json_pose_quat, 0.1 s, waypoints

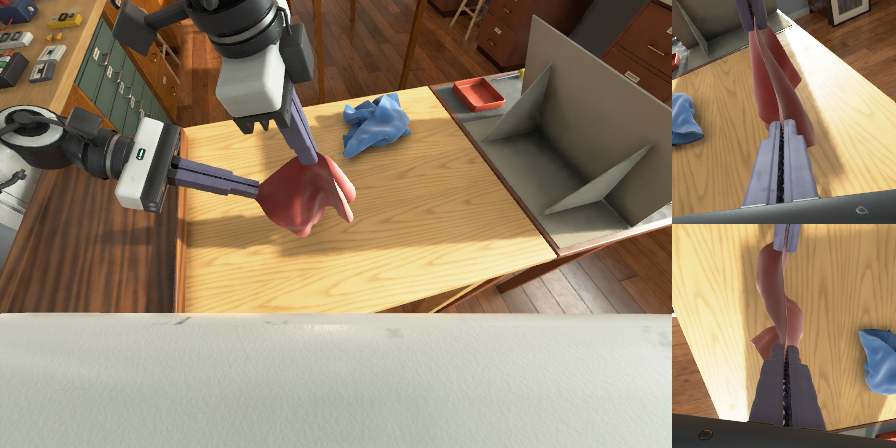R 412 41 240, 15 -20 -97, 99 0 15, 3. L 409 147 159, 7 -88 -48, -99 0 -14, 2. Base. Head 0 60. Camera 137 0 509, 50 0 -87, 0 -100 0
{"right": {"position": [0.412, 0.041, 0.240], "rotation": [0.123, 0.706, 0.697, -0.018], "gripper": 0.003}, "left": {"position": [0.409, 0.147, 0.159], "rotation": [0.315, 0.580, -0.634, 0.402], "gripper": 0.002}, "base": [0.000, 0.000, 0.000], "head": [0.001, 1.046]}

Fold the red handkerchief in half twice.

{"right": {"position": [0.382, 0.041, 0.240], "rotation": [0.126, 0.709, 0.694, -0.012], "gripper": 0.000}, "left": {"position": [0.379, 0.147, 0.159], "rotation": [0.308, 0.579, -0.640, 0.400], "gripper": 0.000}, "head": [0.001, 1.042]}
